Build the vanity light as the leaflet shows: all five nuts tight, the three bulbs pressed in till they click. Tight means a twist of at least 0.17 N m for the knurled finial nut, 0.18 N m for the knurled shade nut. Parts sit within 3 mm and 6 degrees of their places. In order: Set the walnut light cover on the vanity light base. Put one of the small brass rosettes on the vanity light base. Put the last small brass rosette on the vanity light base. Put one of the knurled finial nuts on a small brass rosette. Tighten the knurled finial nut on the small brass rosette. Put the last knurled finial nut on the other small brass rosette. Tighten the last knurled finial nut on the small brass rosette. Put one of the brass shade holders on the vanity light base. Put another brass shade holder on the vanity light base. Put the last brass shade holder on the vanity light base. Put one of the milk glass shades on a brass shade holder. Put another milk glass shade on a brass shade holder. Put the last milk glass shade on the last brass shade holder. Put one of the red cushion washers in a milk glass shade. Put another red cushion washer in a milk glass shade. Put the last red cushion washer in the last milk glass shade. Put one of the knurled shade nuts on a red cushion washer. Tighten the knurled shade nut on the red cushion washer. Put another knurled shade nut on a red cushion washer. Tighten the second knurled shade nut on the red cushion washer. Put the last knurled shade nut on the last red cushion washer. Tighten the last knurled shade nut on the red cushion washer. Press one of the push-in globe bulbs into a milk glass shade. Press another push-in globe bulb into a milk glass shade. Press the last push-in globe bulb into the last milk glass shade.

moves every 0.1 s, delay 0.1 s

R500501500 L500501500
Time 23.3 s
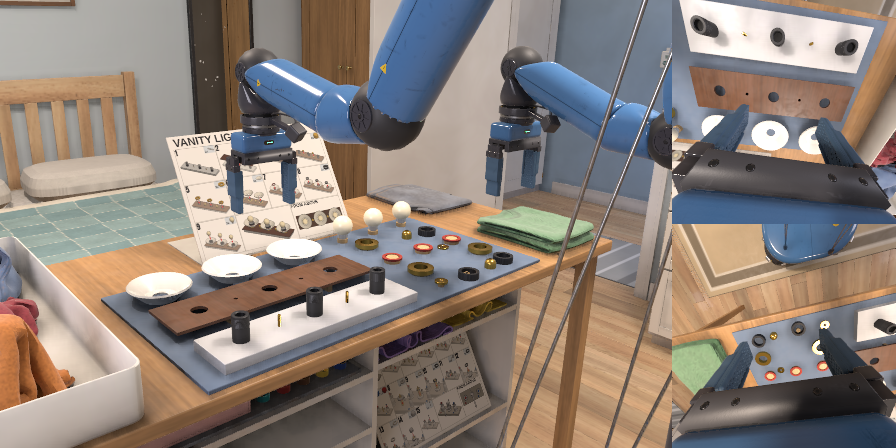C518 R583581551500600500419500441094e629545488 L466581521500600500419500441094e515532458

R500509500 L500509499
R500515500e500509500 L500515500e500509500
R500522499e500518500 L500522500e500518500
R500528500e500522500 L500528500e500522500
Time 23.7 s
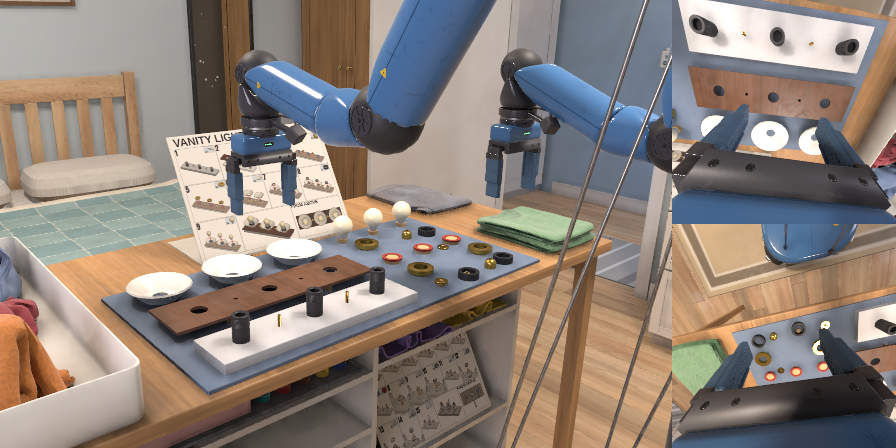C518 R584583550500600500419500441094e629547488 L466583521500600500419500441094e515533458

R500532500e501521499 L500532500e500521500
R500531500e501520499 L500531500e500521500
R500526500e500520500 L500526500e500520500
R500525500e500520500 L500524500e500520500
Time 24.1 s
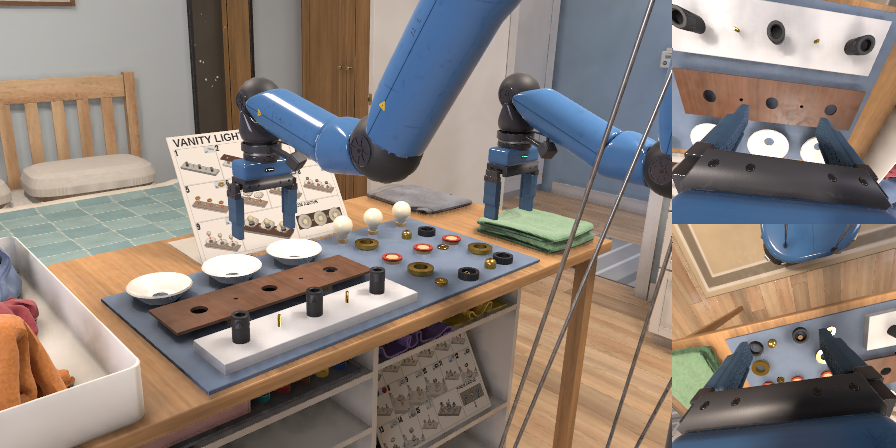C518 R583594551500600500419500441094e629556488 L466594521500600500419500441094e515543458

R500524500e500520500 L500524500e500520500
R500521500e499520501 L500522500e500520500
R500515500e499516501 L500515500e500516500
hold
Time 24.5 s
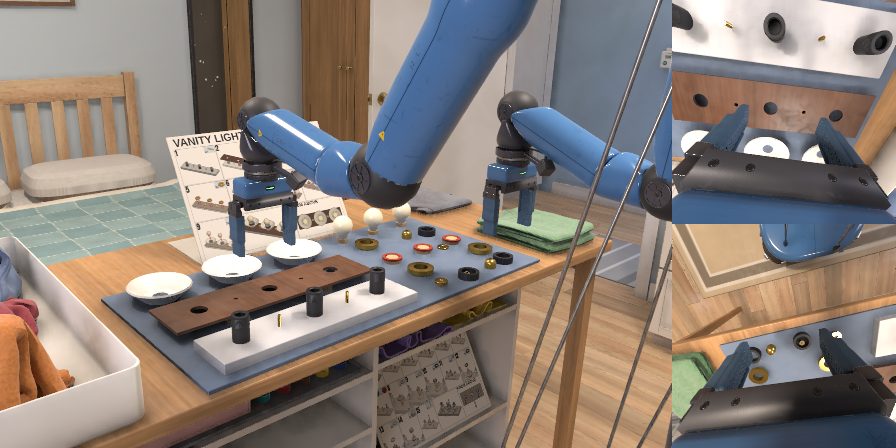C518 R583601551500600500419500441094e629565488 L466601521500600500419500441094e515552458

hold
hold
hold
hold
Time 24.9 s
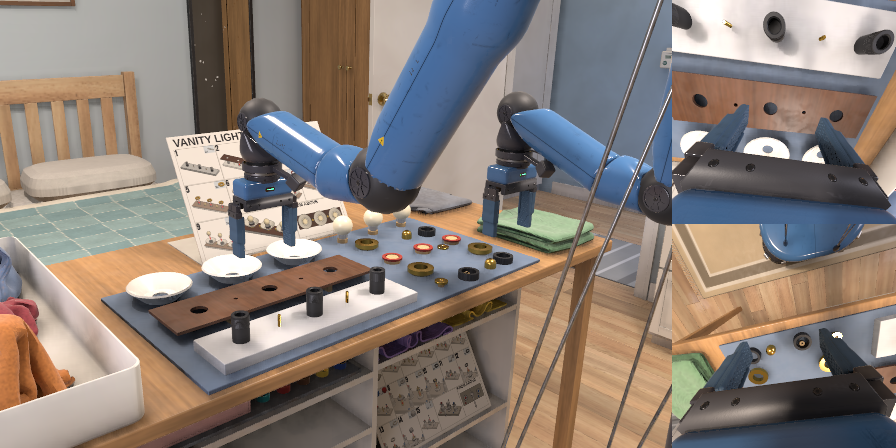C518 R583601551500600500419500441094e628567489 L466601521500600500419500441094e515553459

B502501504
B508503514
B515507528
B522510540
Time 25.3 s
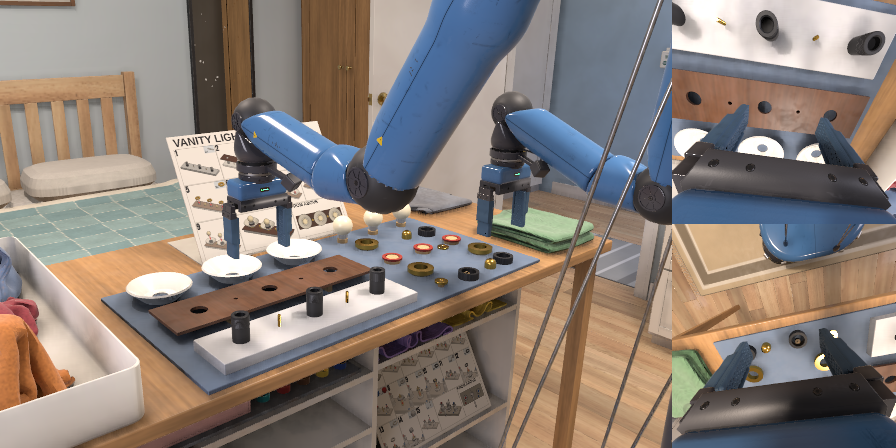C518 R579601551500600500421500438094e626567490 L462601518499600500421500438094e513553458

B526513548
B528514552
B528514551
B524511545
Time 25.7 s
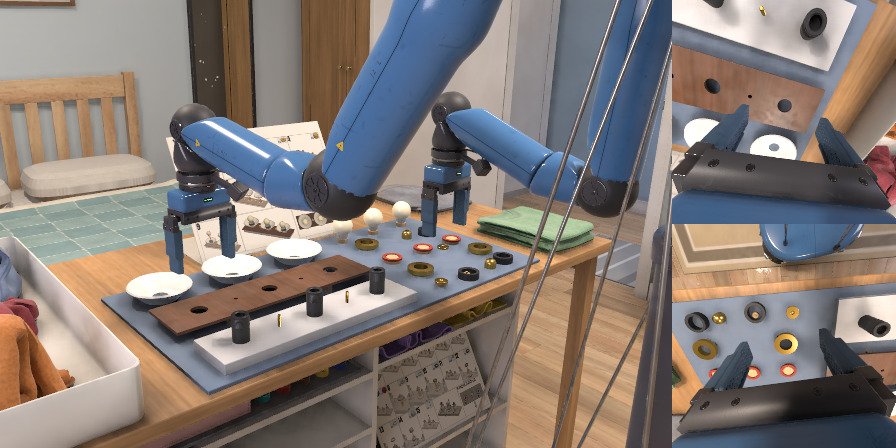C518 R549602553500600500432500427094e607567498 L439602502500600500432500427094e500554451

L503504499 B518509536
B512506524
hold
hold
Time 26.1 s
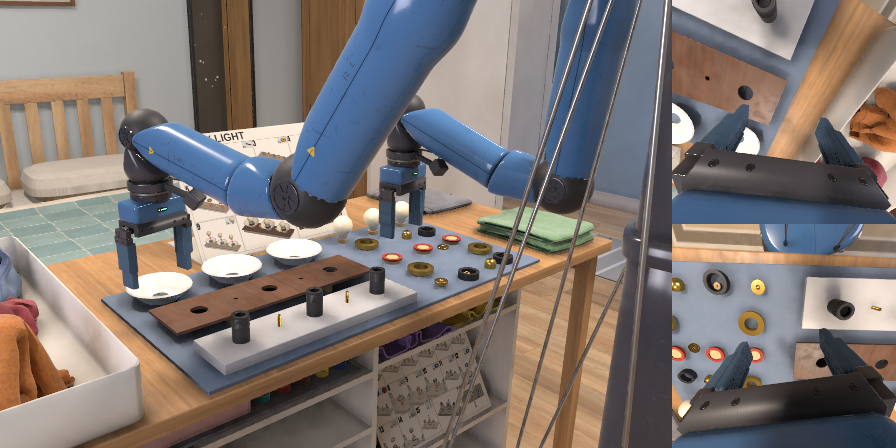C518 R531601551500600500439500421094e592567503 L426602490500600500439500421094e491554444

hold
hold
hold
hold
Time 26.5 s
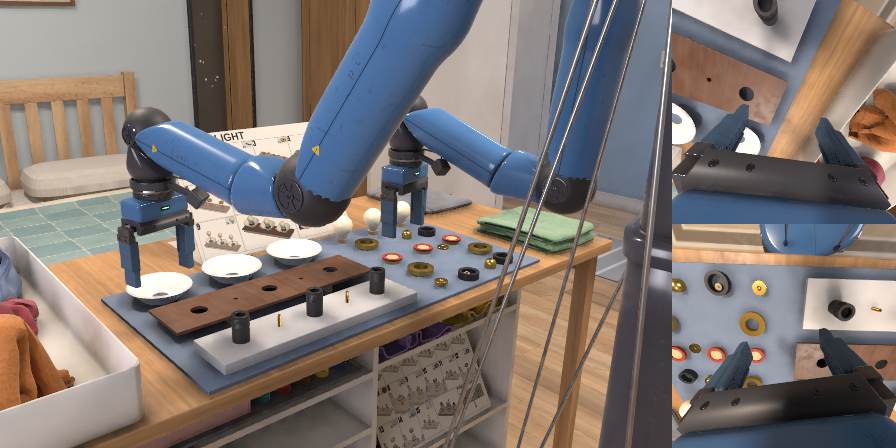C518 R532601551500600500439500421094e592567503 L427601491500600500439500421094e491554443

R494506505500502500460 L496509501500503500460
R489511511500504500460 L495515503500506500460
R484519516500505500460 L493523505500507500460
R480524520500507500500 L492528505500509500500
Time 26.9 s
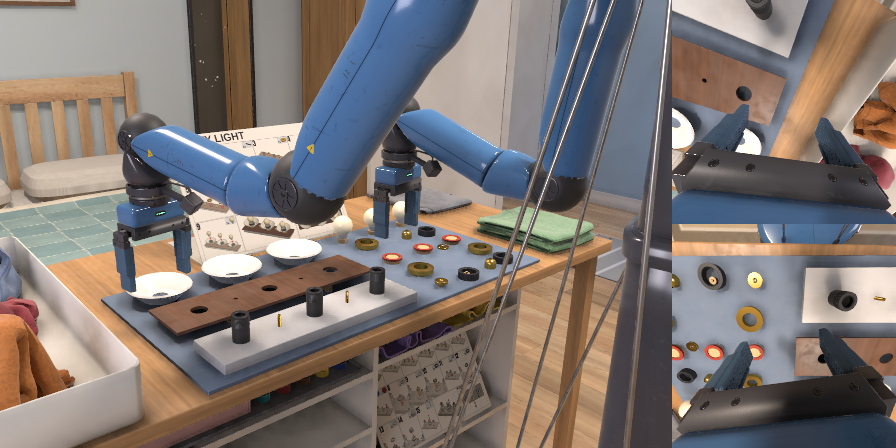C518 R529602553500600500436500423094e589567505 L425603491500600500435500424094e490553444

R478525522500508500460 L492531505500510500460
R477525522500507500460 L494530504500509500460
R478525521501507500460 L497525501500506500460
R481523519501507501460 L499518500501503500461
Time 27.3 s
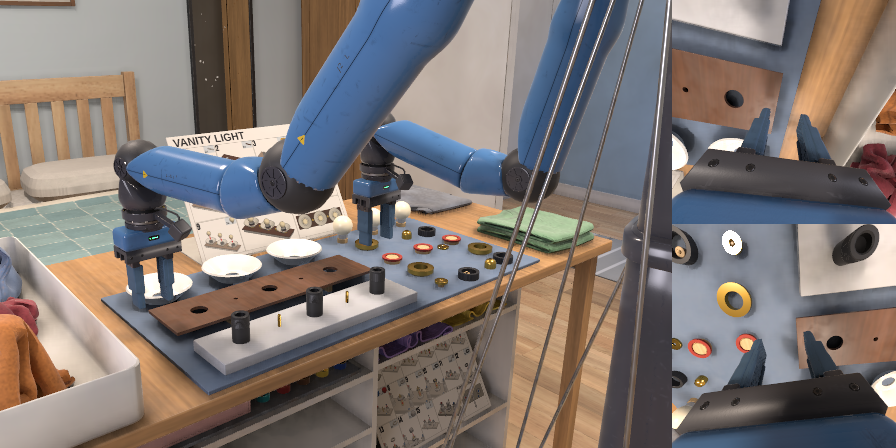C518 R518612564501600499427500431047e580565513 L422615493501600499424500435032e486550447

R486518514500504501460 L500511500
R491513508500502500500 L501507500500500501500
R496509503
R499506501
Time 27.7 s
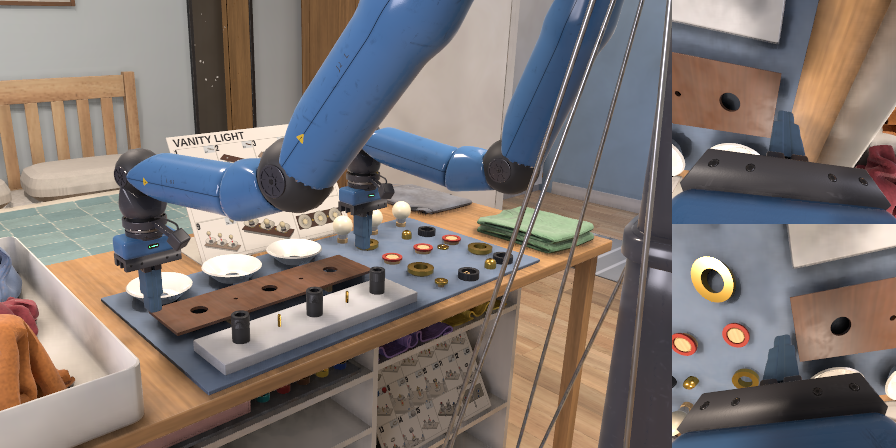C518 R512617569501600499423500436000e574563518 L422617493500600500423500436000e486550447

hold
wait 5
L500506500
R500508500 L500508500
R500510500 L500509500
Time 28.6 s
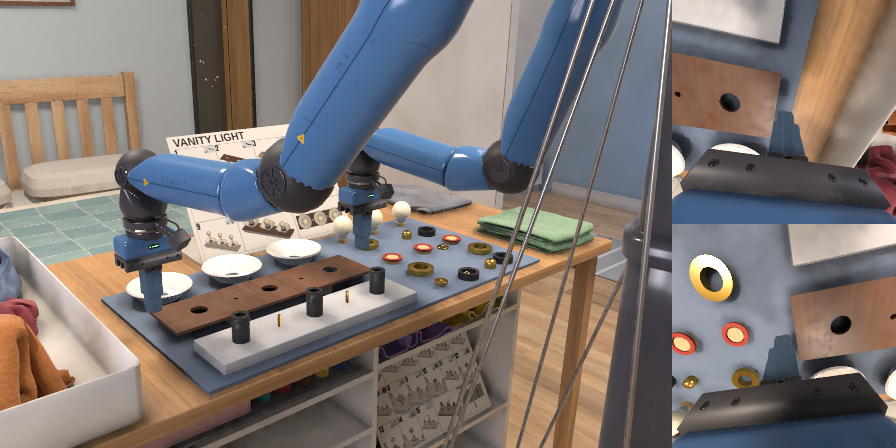C518 R512617569501600500423500436000e574563518 L422618493500600500423500436000e486550447

R501510500 L500509500
L500508500
hold
hold
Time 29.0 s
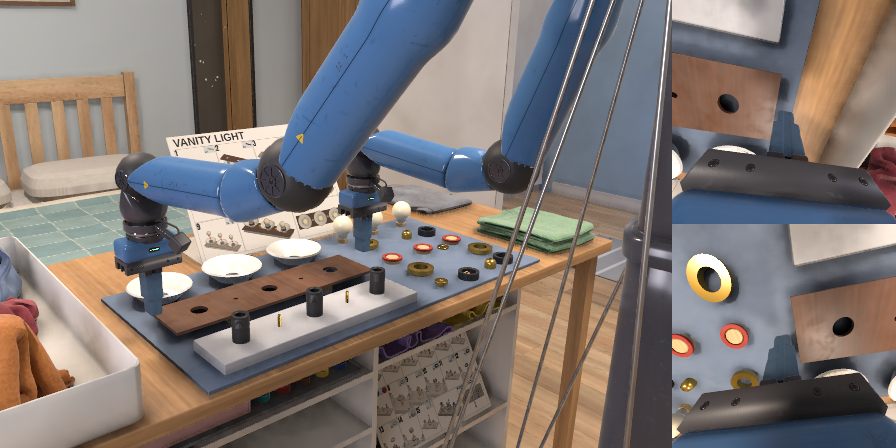C518 R513619569501600500423500436000e574563518 L422619493500600500423500436000e486550447

R499513498 L499513499
R498521497500501500500 L498520500500501500500
R498523497 L500523501
R498522498 L501522502
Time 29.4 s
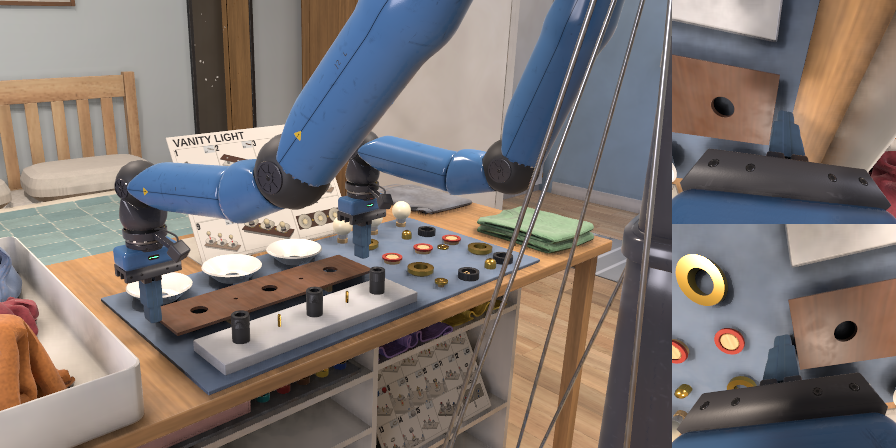C518 R512623568501600500423500436000e574563518 L422623493500600500423500436000e485549447

R497516497 L503515503
R496509497 L504508503
R498505498
R499505498 L502505501
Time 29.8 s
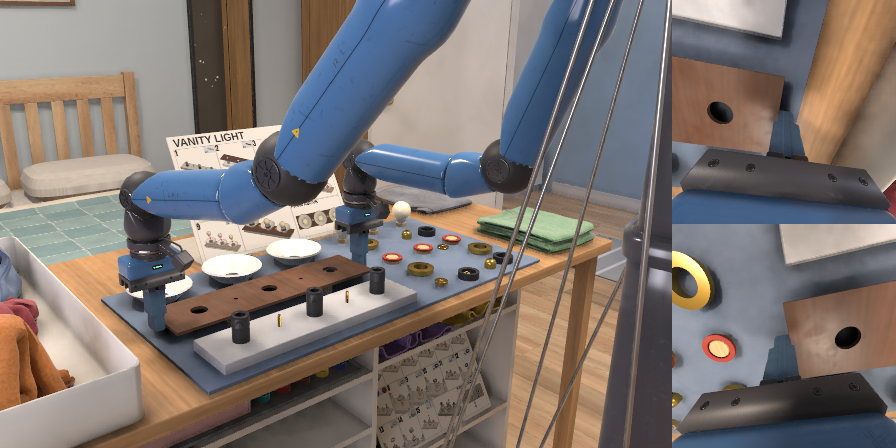C518 R511627568501600500423501436000e573562518 L422627494500600500423500436000e484548449

hold
R498505499500500501500
R498504499 L502504501
R499497499 L502498501
R499488498 L502489501
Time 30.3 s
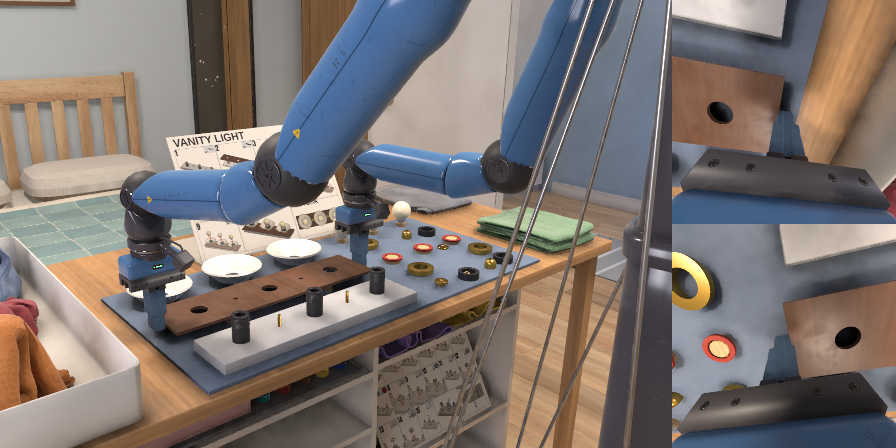C518 R511627567501600500423501437000e573563518 L422626494500600500423499436000e485548448

R500478497 L503478499
R503472494 L506472496
R510477485 L513478487
R517487476 L521488477
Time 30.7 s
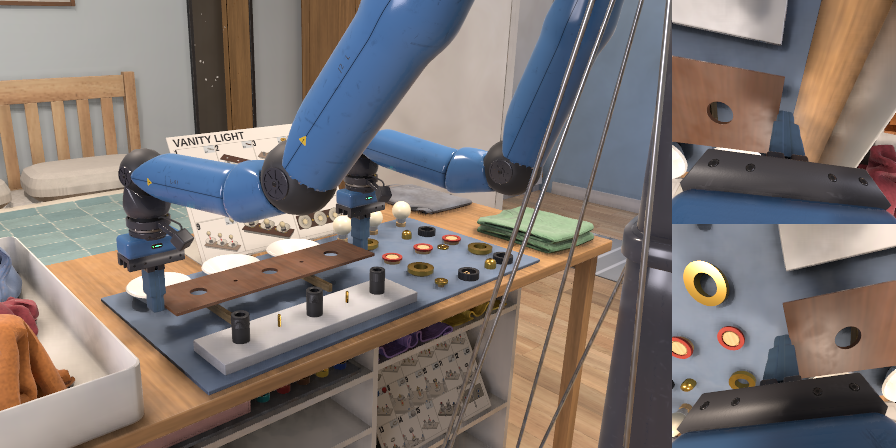C518 R512616567501600500423501437000e574563517 L423616493499600500423499436000e488551446

R525497467 L528497469
R529502462 L532503464
R529505463 L532506464
R526505466 L530506467
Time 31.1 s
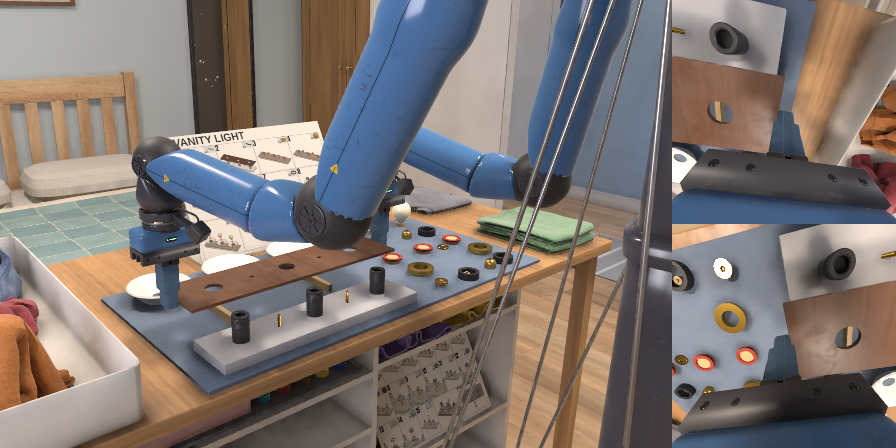C518 R520611556500600501423501437000e586566507 L432611483499600500423499436000e500560435

R521506472499499500500 L525506474
R515507479 L518507481500500499500
R508509487 L512510489
R503511494 L506512495
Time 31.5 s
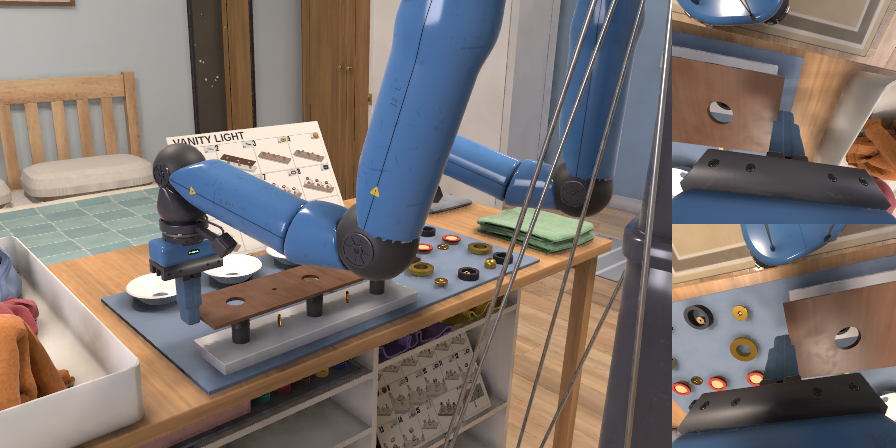C518 R532611542501600501423501436000e598567499 L444611468499600500423499436000e511565426

R500509497 L503510499
hold
hold
R499505499
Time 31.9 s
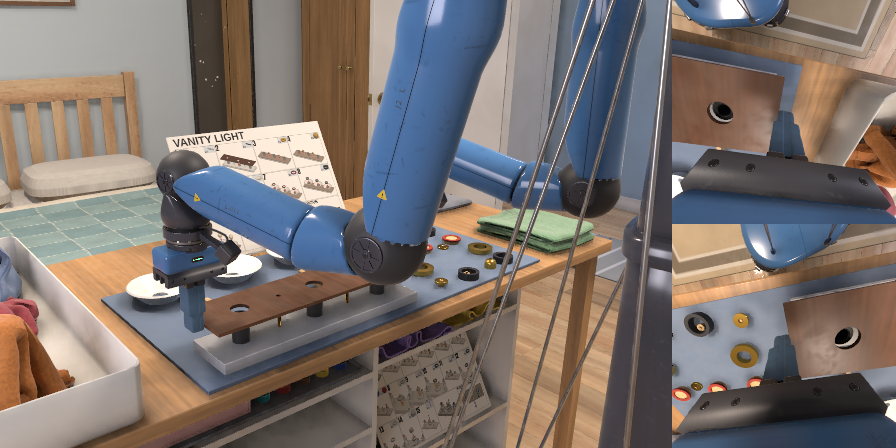C518 R533613540501600500423501436000e599567498 L445613467500600500423499436000e513565425

hold
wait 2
R499508500 L502508502
R500510500 L502511503
R500511499 L502512502
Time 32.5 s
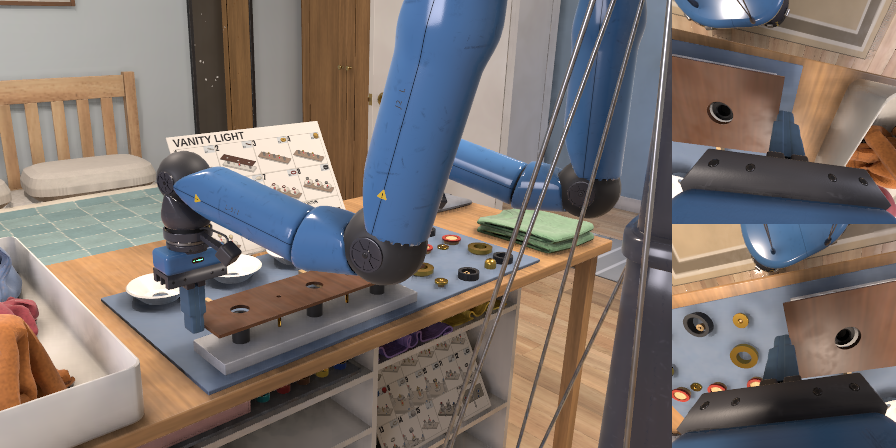C518 R533614541501600500423501436000e599567498 L445614467500600500423499436000e513565425

R499511499 L502511502
hold
hold
hold
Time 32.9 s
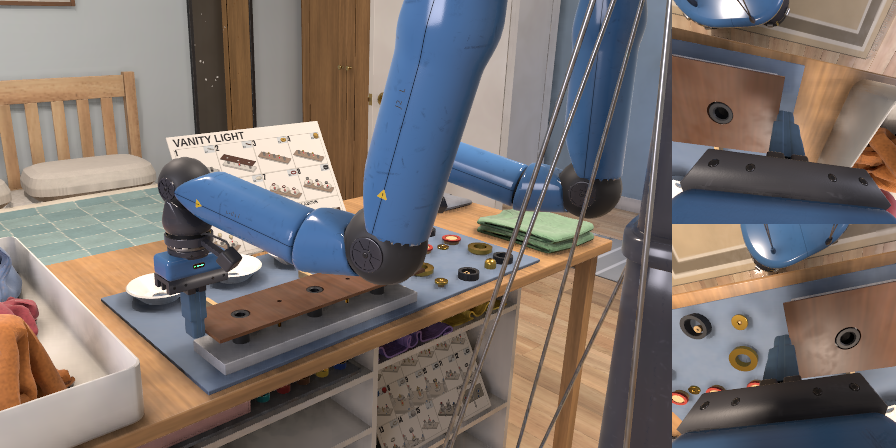C518 R533615541501600500423501436000e600567498 L445615467500600500423499436000e513565425

R499511499 L502512501
R499518499 L502518501
R498522499 L502522501
R498523499 L501524501
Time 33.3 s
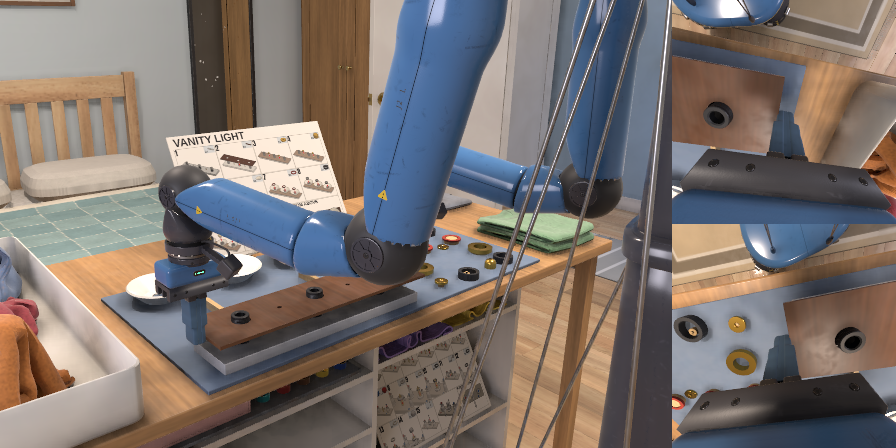C518 R533618541501600500423501436000e600567497 L445618467500600500423499436000e513565425

R499522498 L502522501
R499518498 L502518501
R499512499 L502513501
hold
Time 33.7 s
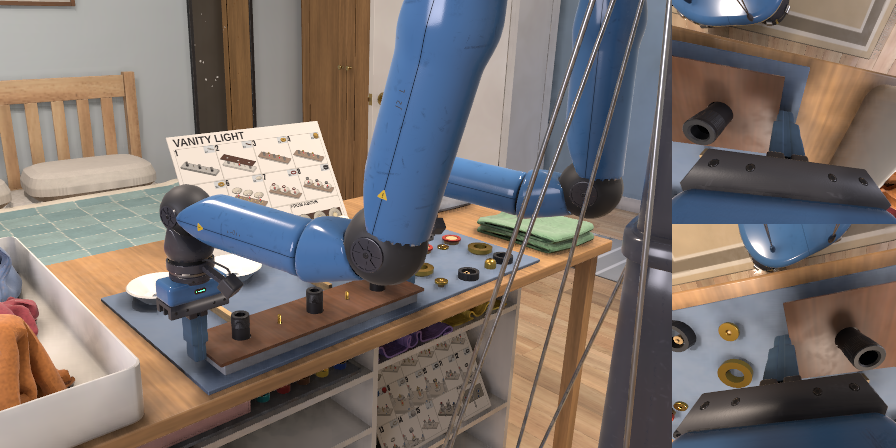C518 R533626541501600500423501436000e600567497 L445626467500600499423499436000e513565425

L502506501
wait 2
R500506500 L500506500
R502506502 L498506498
R503506503 L497506497
R503505503 L497505497
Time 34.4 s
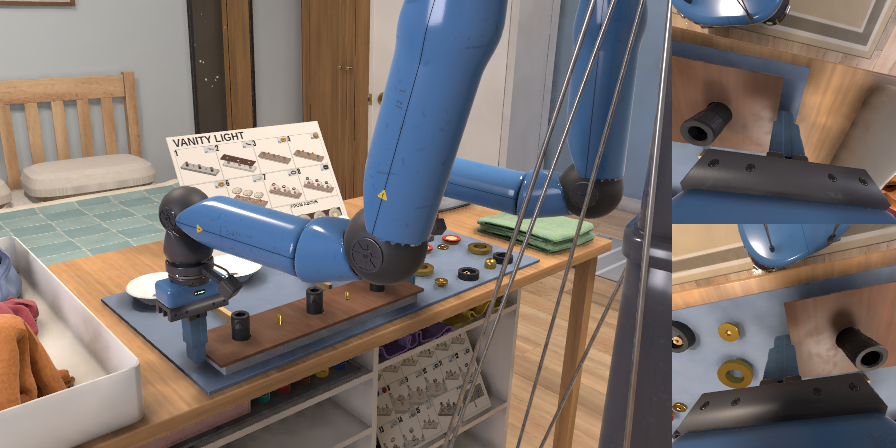C518 R534626541500600500423500436000e600567497 L445626467500600500423500436000e513565425

hold
R501506500
L500506500
hold
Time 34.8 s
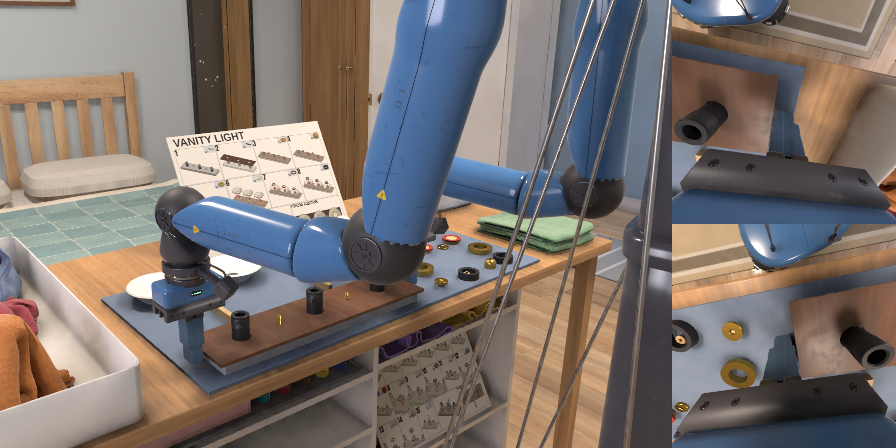C518 R535626542500600500423500436000e600567497 L444626466500600500423500436000e512565425

R500504500500501500540 L500504500
R501498500500501500540 L500498500
R504493501500500500540 L500489500
R513493503500499500540 L500475499500498500500
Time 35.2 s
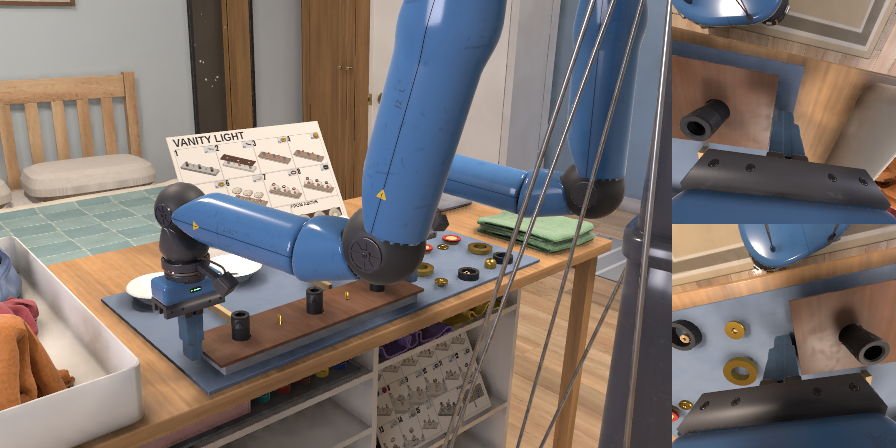C518 R535623542500600500423500436000e601567497 L444623466500600500423500436000e512565425

R523497506500500500535 L500465496500496500500
R531503508500500500500 L499467485500495500500
R533508509 L498474471500494500500
R526510506 L498486458500494499500
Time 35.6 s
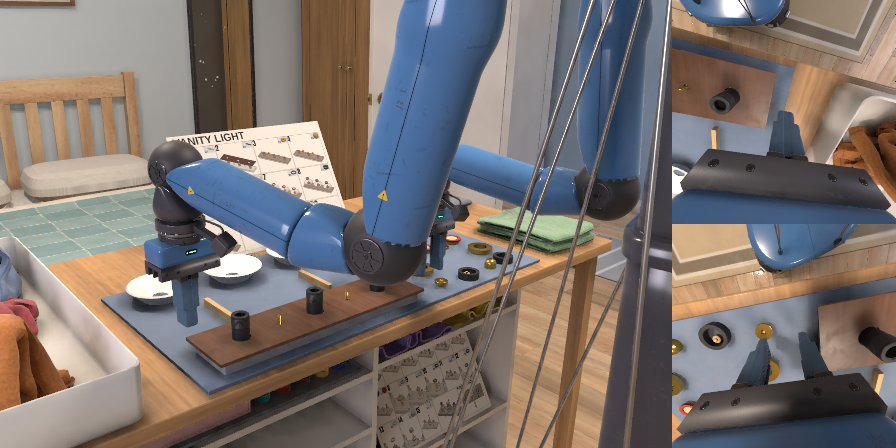C518 R546621545500600499423500436041e605566492 L443607462500600500427500432000e512565425

R516509503 L497498449500495499500
R507507502 L495503441499494500500
L495504439499493500500
L497504445499494500500
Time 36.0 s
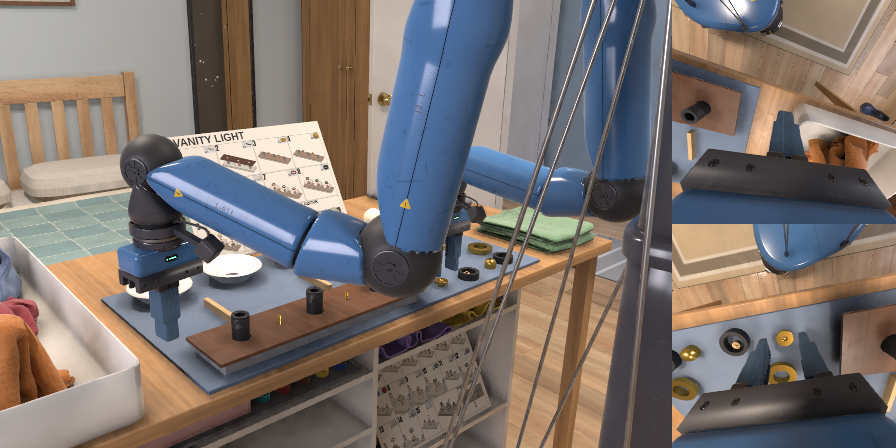C518 R552622546500600500423500436041e607566488 L442603438500600501434500425000e516566419

L498504453499495500500
L498505467
L499506480
L499506491499499500500
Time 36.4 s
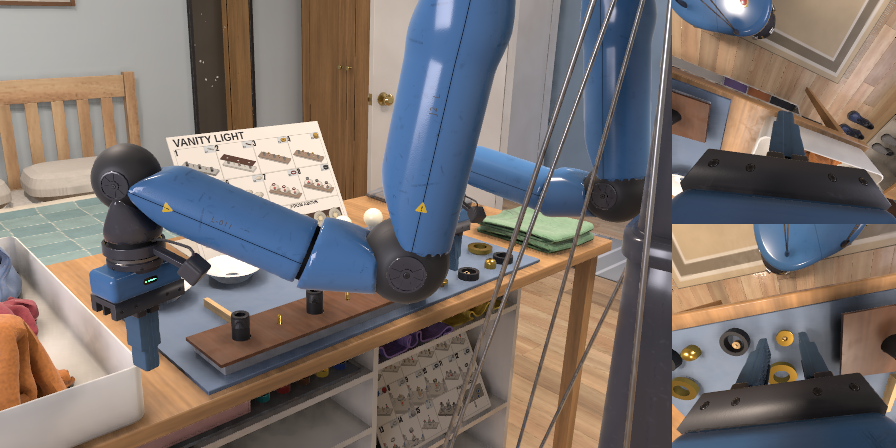C518 R552622546500600500423500436041e607566488 L441602421500600501438500422000e518566416

hold
L500506500
hold
hold
R499512500
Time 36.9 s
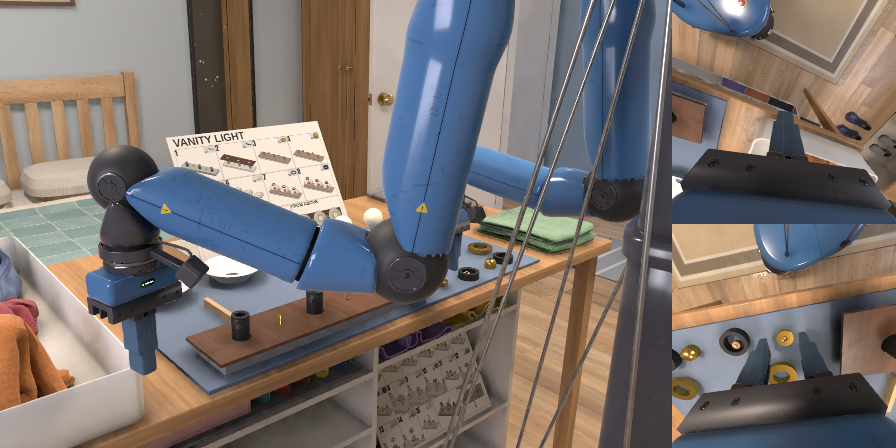C518 R552622546500600500423500436041e607566488 L441602419500600500439500421000e517566416

R498519501
R499520501
R500517500
R500512500
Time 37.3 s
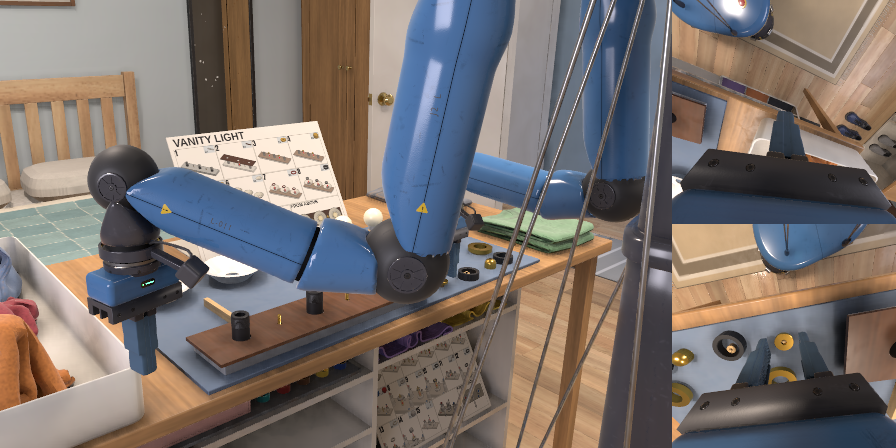C518 R551626547500600500423500436041e606566489 L441602419500600500439500421000e518566416

hold
hold
R500505500500500500460
hold
R500506500
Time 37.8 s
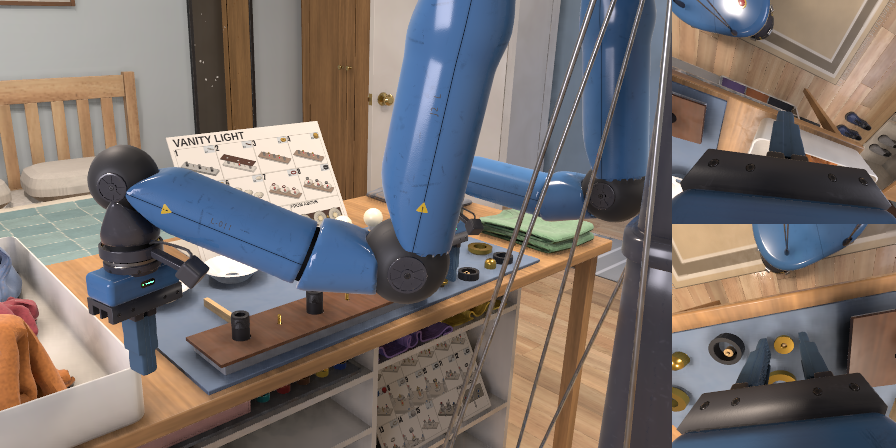C518 R551628547500600500423500436041e606566489 L441602419500600500439500421000e518566416

hold
hold
hold
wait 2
R500498500
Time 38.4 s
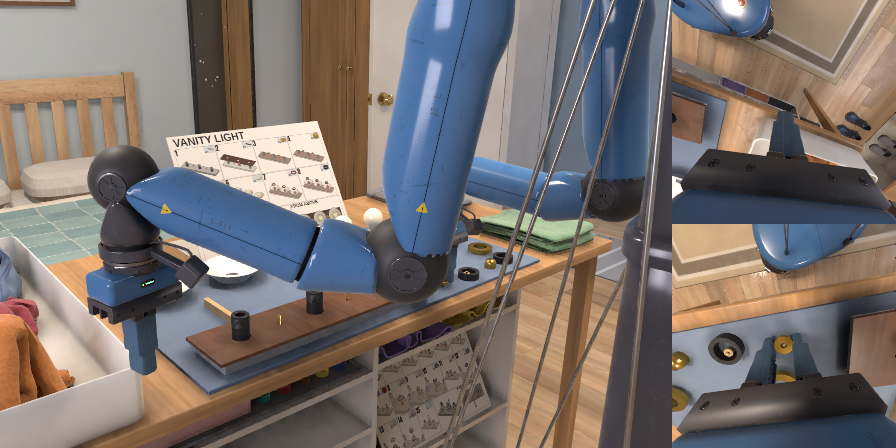C518 R551628547500600500423500436026e606566489 L441602419500600500439500421000e517566416

R500488499
R496476497
R491469494
R479475487
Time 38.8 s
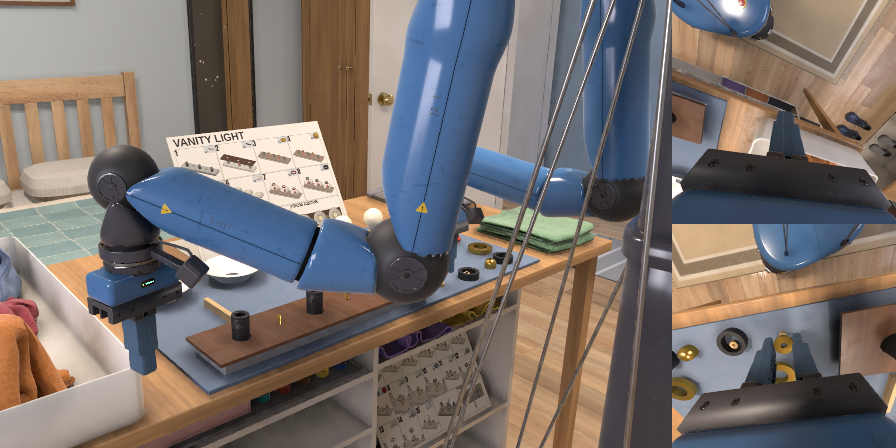C518 R551620546500600500423500436026e607566489 L441602419500600500439500421000e517566416

R467486479
R458495472
R452500468
R448503466
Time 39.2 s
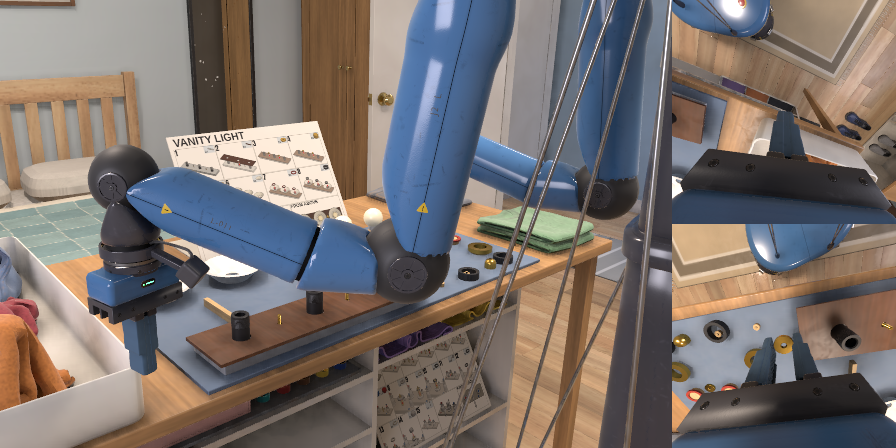C518 R538610537501600500423501436026e604567495 L441602419500600500439500421000e518566416

R447503465
R447502464
R447502464
R447503465
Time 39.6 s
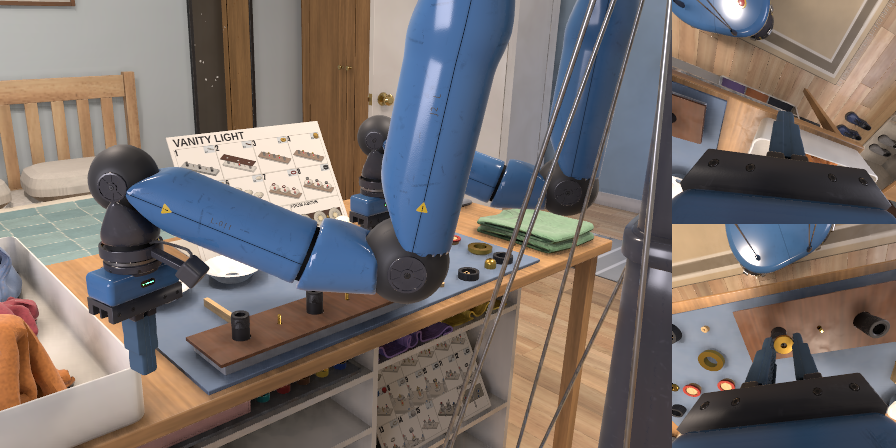C518 R514608522501600500423501436026e590567502 L441602419500600500439500421000e518566416

R447503465
R447502465
R450502467
R455505470
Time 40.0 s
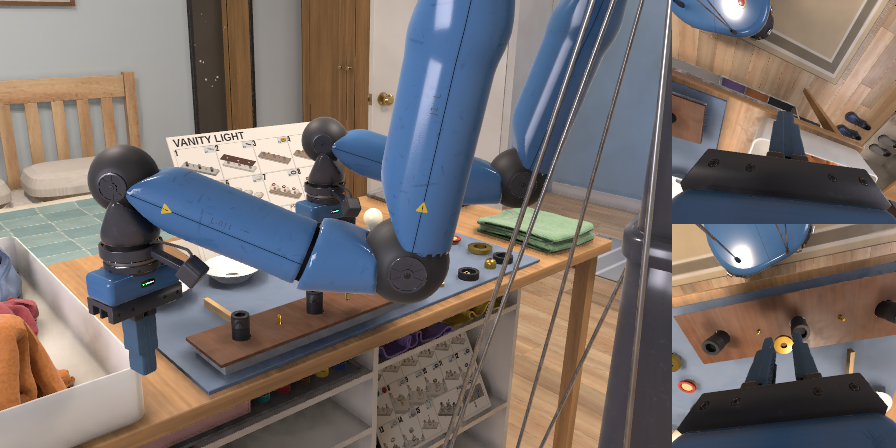C518 R491607507501600500423501436026e569563502 L441602419500600500439500421000e518566416

R462510475
R474520482
R484528489
R492527495
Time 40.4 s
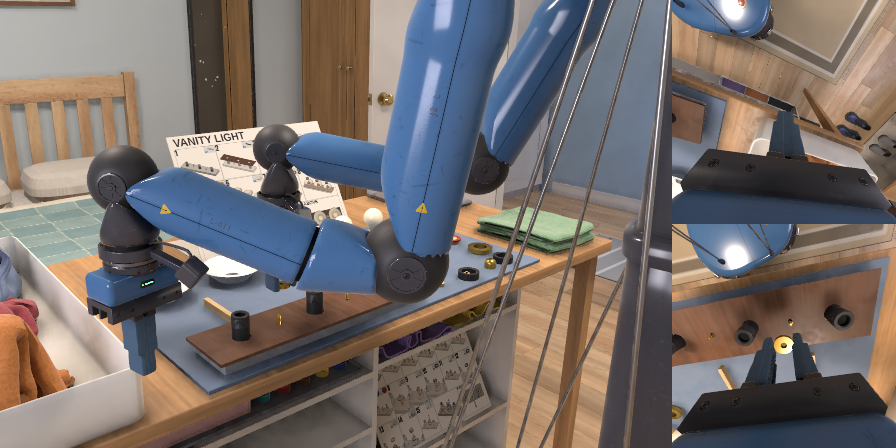C518 R475610495501600500423501436026e554557499 L440602419500600500439500421000e518566416

R498520499
R500512500
hold
R500506500
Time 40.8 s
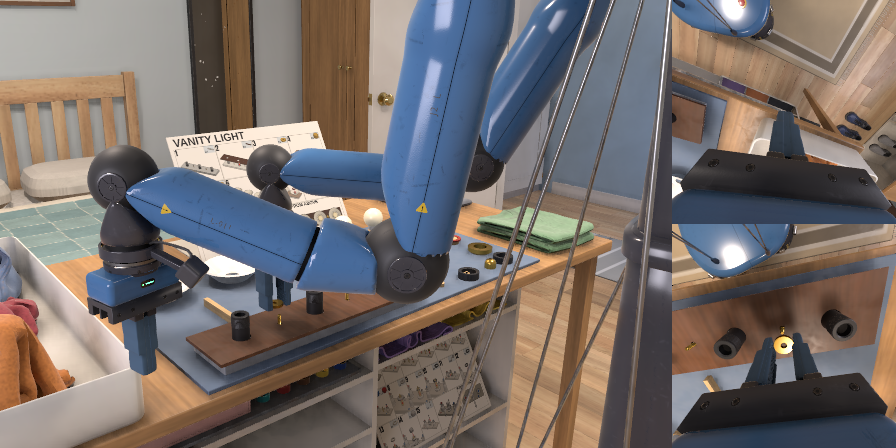C518 R473616494500600500423500436026e553556498 L441602419500600500439500421000e518566416

hold
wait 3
R504509496
R507513493
R505515495
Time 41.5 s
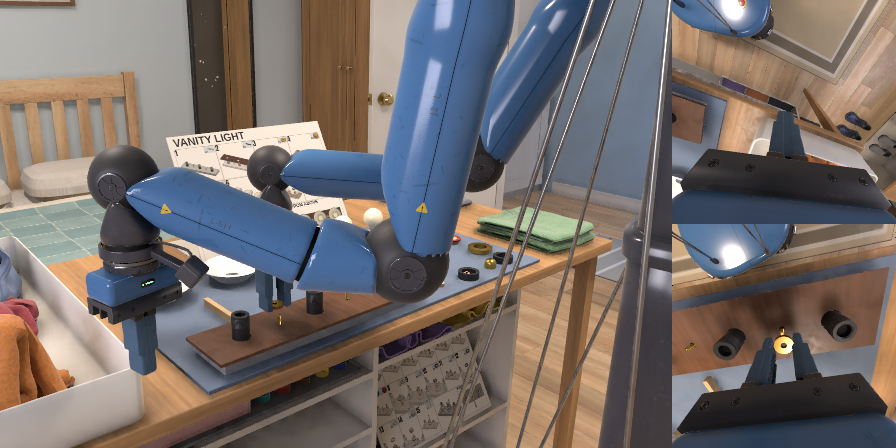C518 R473617494500600500423500436026e553557498 L441602419500600500439500421000e517566416

R502515498
R500512499
hold
hold
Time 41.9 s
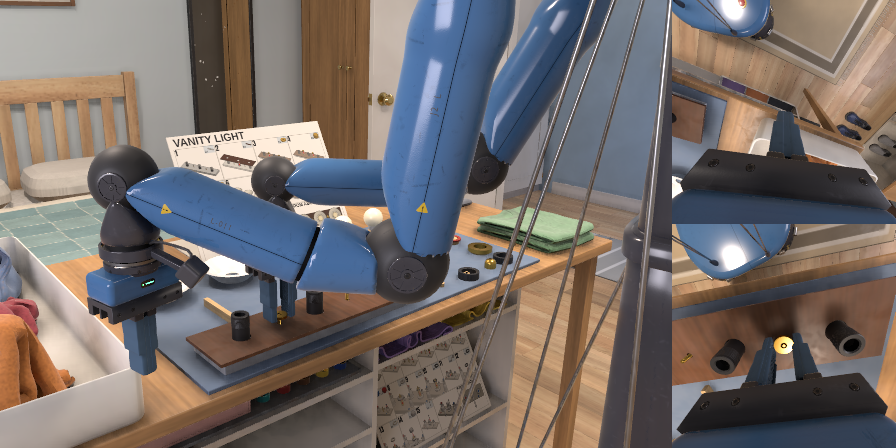C518 R475620492500600500423500436026e554557497 L441602419500600500439500421000e517566416

hold
R501510500
R501514500
R500512500
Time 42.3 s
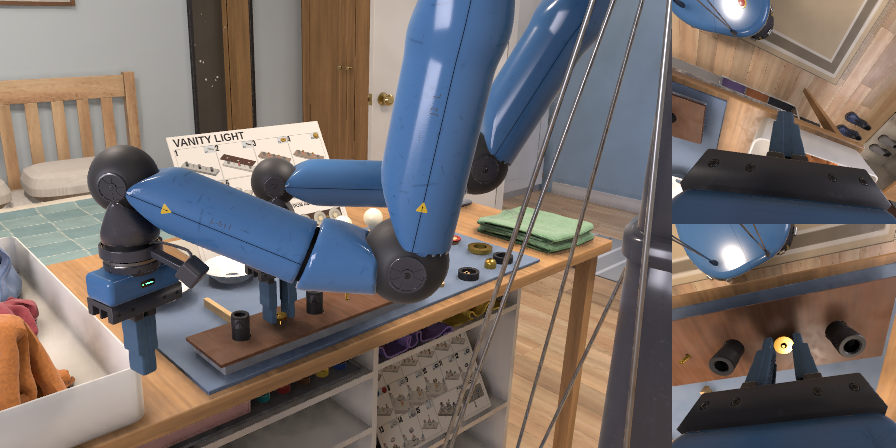C518 R475621492500600500423500436026e554557497 L441602419500600500439500421000e517566416

R500508500
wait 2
R500506500500500500514
R500506500500500500511
hold
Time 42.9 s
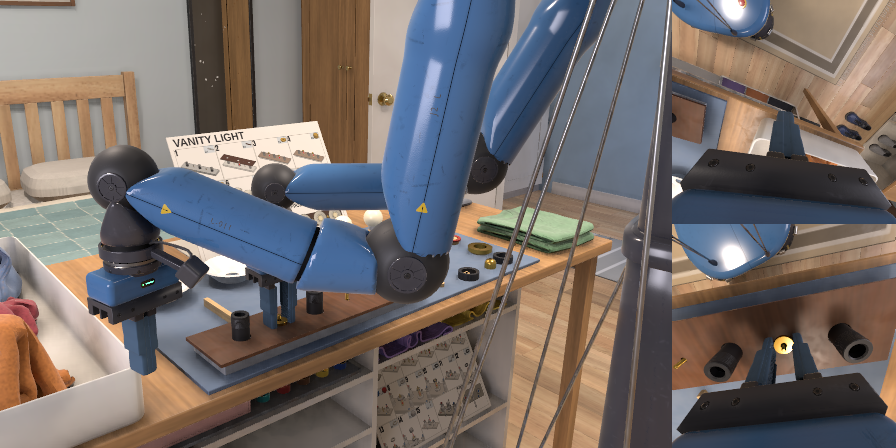C518 R475623492500600500423500436026e554557497 L441602419500600500439500421000e518566416

hold
hold
hold
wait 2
R500498500
